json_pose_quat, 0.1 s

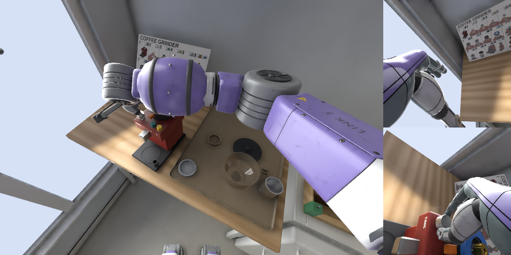R 444 194 199, 17 -20 -97, 77 64 1, 13, tips 15 26 124, 15 65 125, 7 45 63, -10 42 56. L 354 449 423, 11 0 -99, -99 0 -11, 96, tips 15 12 123, 21 -106 124, 4 -106 125, -13 -107 122. Base. Head 1 51. Camera 76 2 580, 63 1 -78, 2 -100 0
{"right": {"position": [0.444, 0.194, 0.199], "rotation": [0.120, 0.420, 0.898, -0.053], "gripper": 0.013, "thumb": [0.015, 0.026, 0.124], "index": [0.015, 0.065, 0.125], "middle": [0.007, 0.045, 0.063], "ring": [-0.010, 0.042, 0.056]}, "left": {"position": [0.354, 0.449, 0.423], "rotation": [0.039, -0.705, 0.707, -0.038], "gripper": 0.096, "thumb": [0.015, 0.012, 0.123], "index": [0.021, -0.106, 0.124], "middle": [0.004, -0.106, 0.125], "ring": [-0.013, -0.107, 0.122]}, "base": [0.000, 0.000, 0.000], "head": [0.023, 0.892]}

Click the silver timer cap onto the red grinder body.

{"right": {"position": [0.444, 0.195, 0.196], "gripper": 0.000, "thumb": [0.015, 0.035, 0.122], "index": [0.016, 0.057, 0.123]}}
